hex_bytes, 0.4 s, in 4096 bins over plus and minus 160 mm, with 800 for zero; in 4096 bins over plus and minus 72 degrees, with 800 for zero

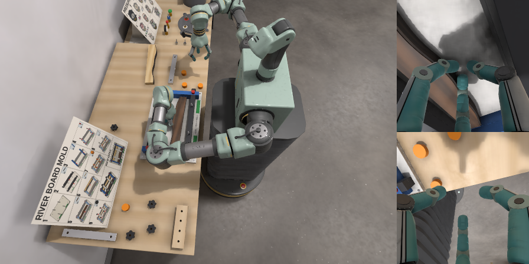R -4 837 881, 0 100 0, 76 0 65, 56, tips 0 -36 146, 31 18 147, -31 18 146. L -175 962 532, -4 100 0, -100 -4 8, 15, tips 0 15 147, 13 -8 146, -14 -8 147. Base. Camera 1002, -1 90 43, 100 1 0

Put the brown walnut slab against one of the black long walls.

8008008008008008009BE8008008008008008008008008007FD79D7F18628027FEE5680080080080080080080D809805800800800
